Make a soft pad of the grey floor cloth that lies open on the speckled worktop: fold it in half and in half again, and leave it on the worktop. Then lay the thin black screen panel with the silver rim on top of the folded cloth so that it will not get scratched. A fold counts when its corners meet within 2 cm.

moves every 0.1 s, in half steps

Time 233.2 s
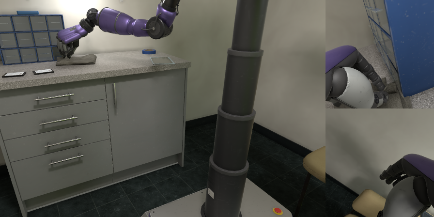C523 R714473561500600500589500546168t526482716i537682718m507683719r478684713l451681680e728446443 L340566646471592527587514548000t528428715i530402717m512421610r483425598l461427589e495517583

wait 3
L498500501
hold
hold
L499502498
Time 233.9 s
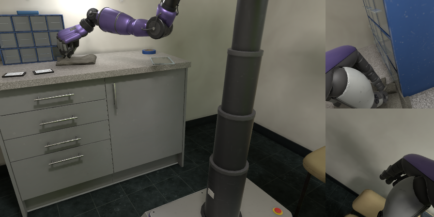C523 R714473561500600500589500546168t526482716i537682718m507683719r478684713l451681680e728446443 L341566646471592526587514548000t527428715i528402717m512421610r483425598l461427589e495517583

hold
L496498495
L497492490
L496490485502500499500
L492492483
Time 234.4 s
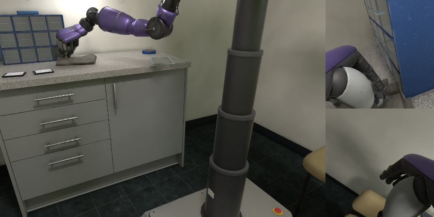C523 R714473561500600500589500546168t526482716i537682718m507683719r478684713l451681680e728446443 L340565645471592527587514548000t527428715i528402717m512421610r483425598l461427589e496518582

L488498484
L486502485
L487502487
L487500487
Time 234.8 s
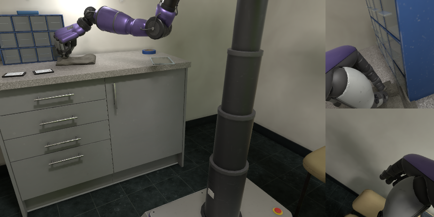C523 R714473561500600500589500546168t526482716i537682718m507683719r478684713l451681680e728446443 L338565642471592527587513548000t527428715i528402717m512421610r483425598l461427589e494517580

L489500489
hold
hold
hold
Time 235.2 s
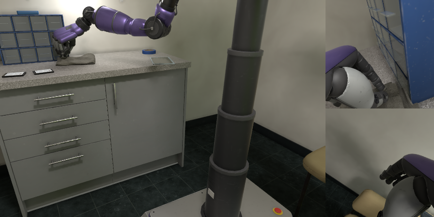C523 R714473561500600500589500546168t526481716i537682718m507683719r478684713l451681680e728446443 L337564641471592527587513548000t527428715i528402717m512421610r483425598l461427589e493517580

hold
L494502495
L490502490
L489502489
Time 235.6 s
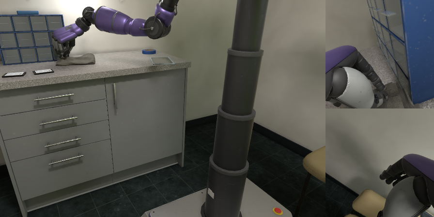C523 R714473561500600500589500546168t526482716i537682718m507683719r478684713l451681680e728446443 L336565640471592527587513548000t527428715i528402717m512421610r483425598l461427589e492517579

L490502490498500501500
hold
L498500497
hold
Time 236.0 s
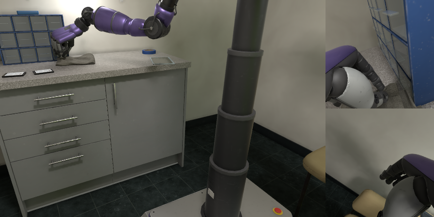C523 R714473561500600500589500546168t526482716i537682718m507683719r478684713l451681680e728446443 L335565638471592526587514548000t527428715i528402717m512421610r483425598l461427589e492517579

hold
L499504498498500507500
L501506502495498514500
L504508502492496516500
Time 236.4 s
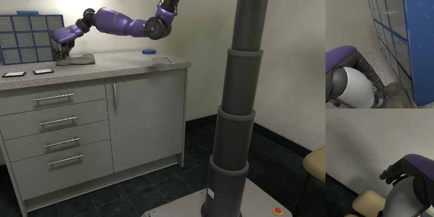C523 R714473560500600500589500546168t526482716i537682718m507683719r478684713l451681680e728446443 L335565638466591525585519548000t527428715i528401717m512421610r483425598l461427589e494518578

L504504505492496516500
L498502501494498512500t502483494i503519494m499501503r500501503l501501503
L494500499495498509500t500501499i500504499m499501508r500501507l502503510
L494498495496498508500t499512502i499494502m499505514r500504514l501503508
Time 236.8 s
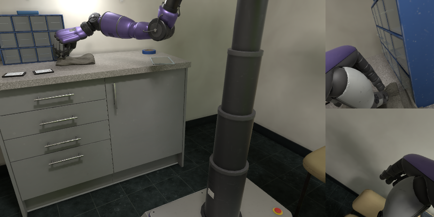C523 R714473561500600500589500546168t526482716i537682718m507683719r478684713l451681680e728446443 L335565638457588519582530549000t527430715i528402718m511422613r483426602l462429593e498520579

L495498496498500507500t499514502i498491502m500501516r500502508l501503511
L496500498498500507500t499517502i498487502
L495498496496498508500t500508501i499494501m500498506r500500504
L496498498496498508500t500508501i499495500r500502505l501500502
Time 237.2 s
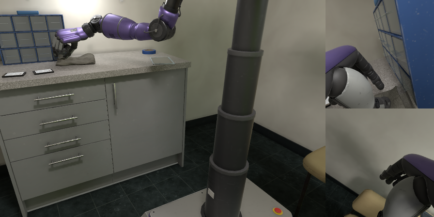C523 R714473561500600500589500546168t526482716i537682718m507683719r478684713l451681680e728446443 L334564637451586516579536549013t526446717i527390720m511423629r483428611l462432603e499520578

L496498498496498508500t500506501
L495498496t501507500i500496500r500501502
L495498496
L495488496
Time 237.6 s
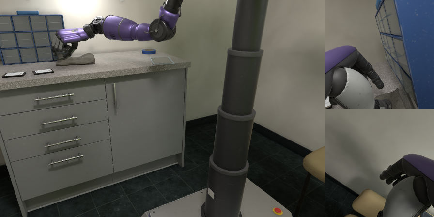C523 R714473561500600500589500546168t526482716i537682718m507683719r478684713l451681680e728446443 L333563637448584514578540549021t527452718i527387720m511423630r483430615l463432604e499520578

L496476498t500506500i499496500
L499468498500500497500t500504500i499496500
L503470498501500494500t499500500
L512472493502502486500t500497500
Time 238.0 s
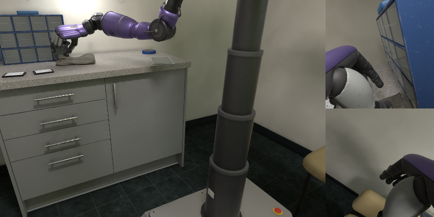C523 R714473561500600500589500546168t526482716i537682718m507683719r478684713l451681680e728446443 L334557637449585515578538549027t526457718i527384720m511423630r483430615l463432604e499520578

L519478488503502478500
L525480486504504472500
L529482485504504469500e499496511
L529482485503504468500i500499500m499500500
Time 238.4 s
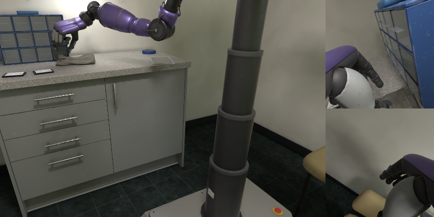C523 R714473561500600500589500546168t526482716i537682718m507683719r478684713l451681680e728446443 L341553634467592519585521548025t526454718i526383720m511423630r483430615l463432604e498519580

L527484486503504468500
L524486489502504470500
L520490490502504476500i501499500
L509494495501502484500m499501500
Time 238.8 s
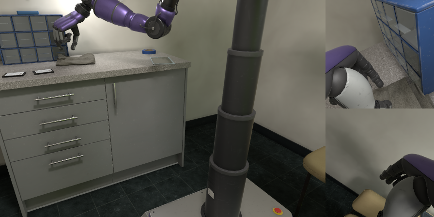C523 R714473561500600500589500546168t526482716i537682718m507683719r478684713l451681680e728446443 L348550632486596522589502546025t526454718i527383720m510423630r483430615l463432604e493516582

hold
hold
Lm499500500
L500500500
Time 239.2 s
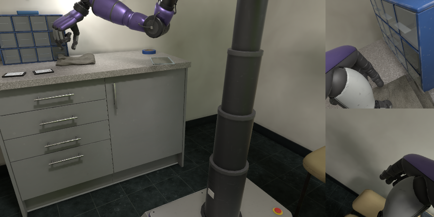C523 R714473561500600500589500546168t526482716i537682718m507683719r478684713l451681680e728446443 L349550632489597522589500546025t526454718i528383720m510424630r483430615l463432604e492516583

L516496505496498498500
L535492513492496496500i500499500m499500500
L550488522488494494500i501500500m498500500
L559488527485492491500
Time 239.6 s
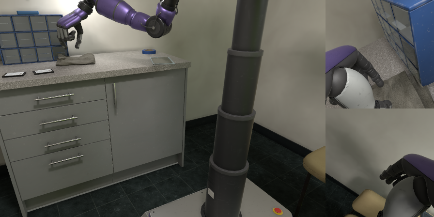C523 R714473561500600500589500546168t526482716i537682718m507683719r478684713l451681680e728446443 L355548633490598518588500548025t526454718i529383720m509424631r483430615l463432604e495516587

L563486529484492489500i501500500
L564488527486494488500i502499500
L562490525486494488500
L558490526487494487500i501499500m499500499
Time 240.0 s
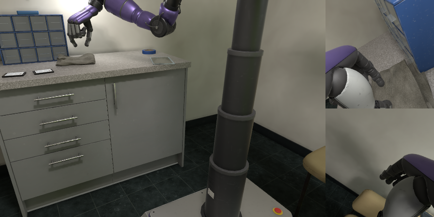C523 R714473561500600500589500546168t526481716i537682718m507683719r478684713l451681680e728446443 L371545639493600506584502554025t526454718i532383720m508424631r483430615l463432604e501515594

L548490523490496487500e514492532
L535492516491496489500
L518498507m499500500
hold
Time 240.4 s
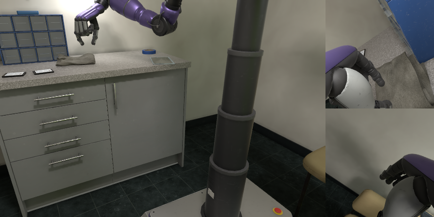C523 R714473561500600500589500546168t526482716i537682718m507683719r478684713l451681680e728446443 L380543643497600499582503557025t526454718i533383720m507423630r483430615l463432604e502514598

L497500500501502494500i501500500
Lm499500500
L497502502500502497500t500505500i500495500
L496510518499508498500
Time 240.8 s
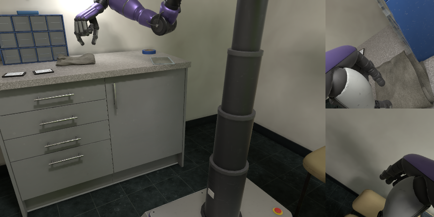C523 R714473561500600500589500546168t526482716i537682718m507683719r478684713l451681680e728446443 L380544643500600500583500556026t526455718i534382720m506423630r483430615l463432604e501513599

L494520538500514500500m499500500
L490528553502520499500
L489530561502524499500i500499500
L488530563503526500500m499500500
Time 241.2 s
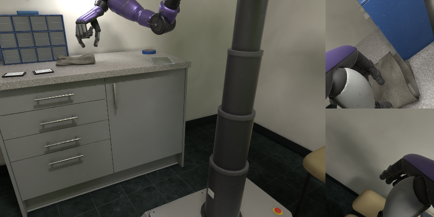C523 R714473561500600500589500546168t526482716i537682718m507683719r478684713l451681680e728446443 L379549654502600499590499544032t526459718i534378720m505423630r483430615l463432604e499512600

L488528560503524500500
L492524552504520502500
L492516542505516504500m499500500
L493510521505510504500
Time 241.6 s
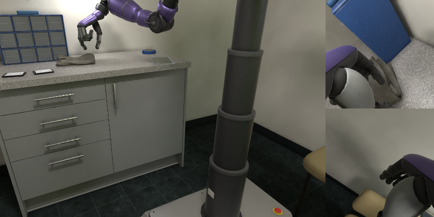C523 R714473561500600500589500546168t526482716i537682718m507683719r478684713l451681680e728446443 L377554666502600498596498529032t526459718i535377720m505424630r483430615l463432604e497511601

Li500501500
L498500497504500502500m499500501
hold
L499502498500502500500t500496500i499500499
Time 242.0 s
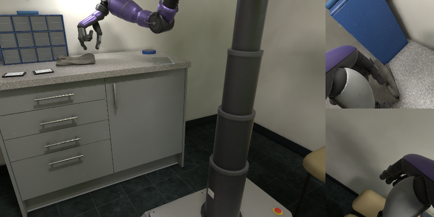C523 R714473560500600500589500546168t526482716i537682718m507683719r478684713l451681680e728446443 L377554666501600500596499528032t526459718i535377720m504424630r483430615l463432604e498511600

L496502501499510496500t500495500i499508499m499500500
L494500505497520492500t500495500i499507500
L494498505494528489500t500496500e484498489
L494500505496530488500t500496500i499507500e480496488
